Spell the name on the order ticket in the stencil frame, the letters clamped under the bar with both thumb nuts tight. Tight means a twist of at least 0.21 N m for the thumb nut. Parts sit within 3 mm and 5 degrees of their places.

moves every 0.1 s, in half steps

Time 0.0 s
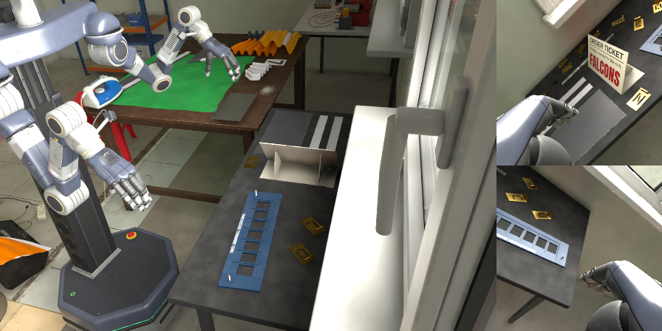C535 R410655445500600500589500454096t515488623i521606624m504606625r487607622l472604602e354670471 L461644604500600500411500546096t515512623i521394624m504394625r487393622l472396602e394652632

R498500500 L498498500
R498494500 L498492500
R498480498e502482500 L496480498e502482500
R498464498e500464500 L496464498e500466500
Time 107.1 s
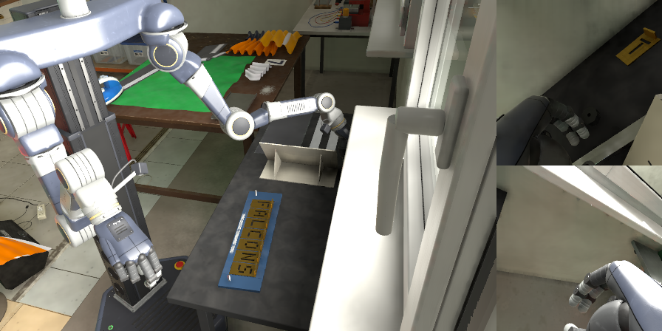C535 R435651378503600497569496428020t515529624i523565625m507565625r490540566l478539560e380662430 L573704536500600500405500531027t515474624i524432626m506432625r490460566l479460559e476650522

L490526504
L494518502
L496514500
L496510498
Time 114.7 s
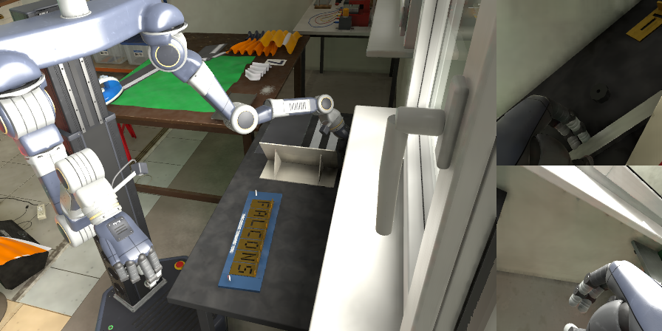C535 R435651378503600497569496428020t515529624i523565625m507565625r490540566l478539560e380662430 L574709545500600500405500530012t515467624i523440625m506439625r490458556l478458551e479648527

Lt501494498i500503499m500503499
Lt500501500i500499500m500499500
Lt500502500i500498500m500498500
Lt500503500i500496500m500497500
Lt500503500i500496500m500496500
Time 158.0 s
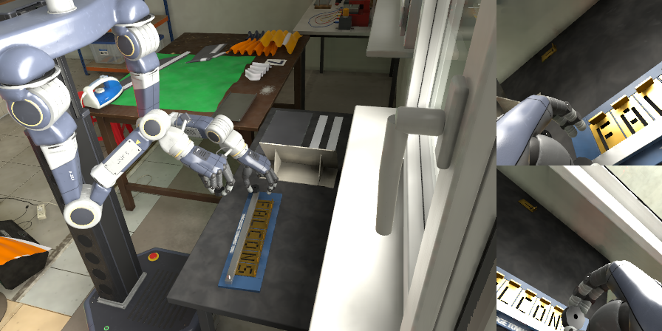C535 R466662455512599497595488472021t515527624i524563625m506562625r490543556l478542551e376664448 L491701502500600501402500521044t524479624i524420625m506420626r490460566l479460559e402663552

L498500528t493506501
L506498524t489508501
L516500518t491505500
L522500510
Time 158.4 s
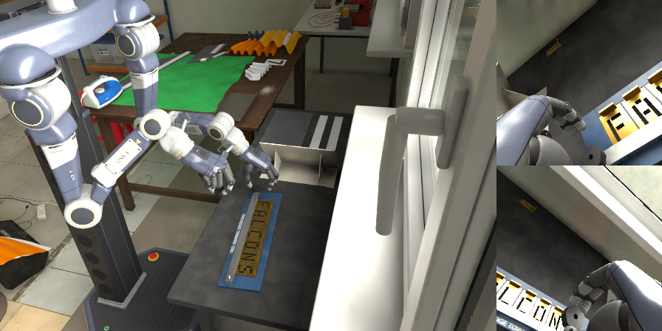C535 R466662456512599497595488472021t515527624i524563625m506562625r490543556l478542551e376663448 L493701507500600501402500521051t516486625i524420625m506420626r490460566l479460559e401663553

L516500504
L506498502
hold
Rt502512497m500496499
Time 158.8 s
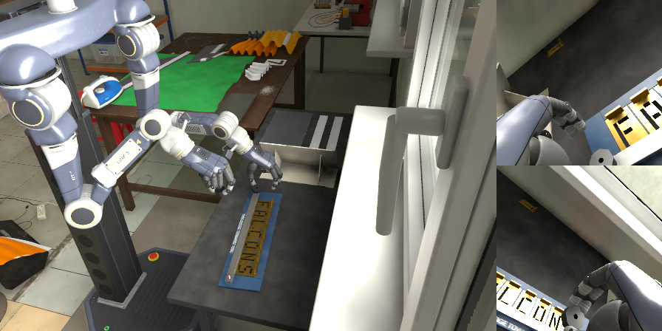C535 R466662456512599497595488472021t515527624i524563625m506562625r490543556l478542551e376663448 L495701508500600501402500521052t515487624i524420625m506420626r490460566l479460559e402663552

hold
hold
hold
L498500498
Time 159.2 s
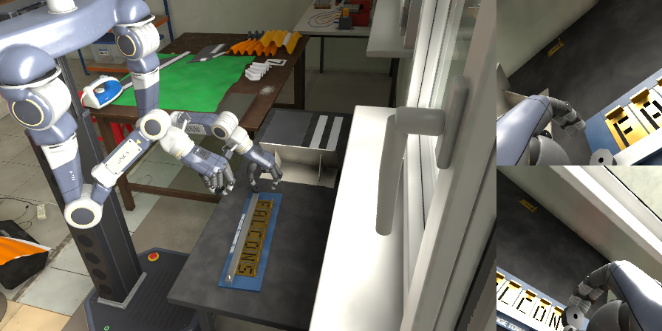C535 R466662456512599497595488472021t516527624i524563625m507563625r490543556l478542551e376663448 L495701508500600501402500521052t515487624i524420625m506420626r490460566l479460559e402663552

hold
hold
L510502494t501500500
L520506486
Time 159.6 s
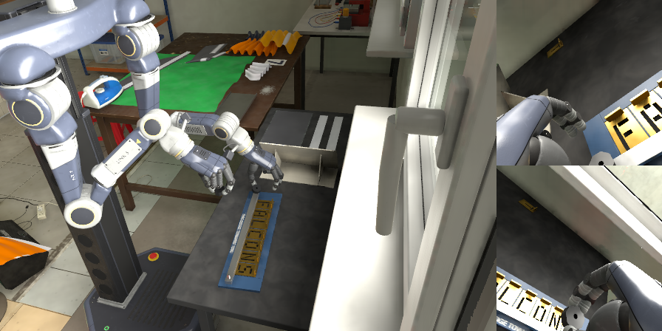C535 R466662456512599497595488472021t516527624i524563625m507563625r490543556l478542551e376663448 L497701507500600501402500521054t512489624i524420625m506420626r490460566l479460559e403663551

L518504478
L508504472t505496501
L496504468t508495501
L484502470t511494501
